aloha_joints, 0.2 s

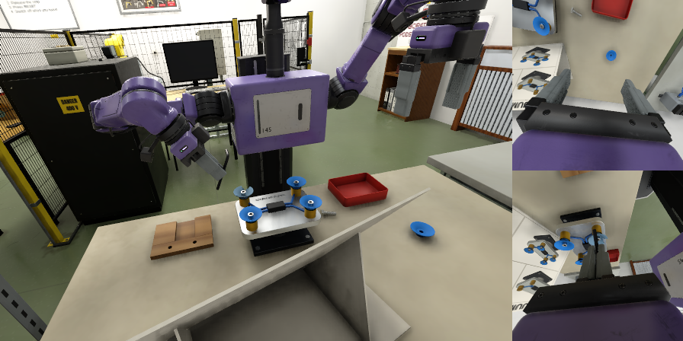R joints 129 83 68 119 -21 -100 -22, 401 -249 980, -1 54 -84, -100 -1 0, 6. L joints 148 9 36 63 14 -116 65, 543 135 1123, 0 0 -100, 0 100 0, 94. Torso joints 629. Camera 898 -253 1254, -85 16 -49, 22 97 -7
[2.592, 0.153, 0.628, 1.093, 0.250, -2.026, 1.140, 1.00, 2.255, 1.457, 1.192, 2.081, -0.358, -1.743, -0.385, 0.06, 0.629]

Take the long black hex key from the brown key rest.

[2.592, 0.153, 0.628, 1.094, 0.250, -2.026, 1.140, 1.00, 2.224, 1.495, 1.186, 2.072, -0.264, -1.580, -0.542, 0.00, 0.629]
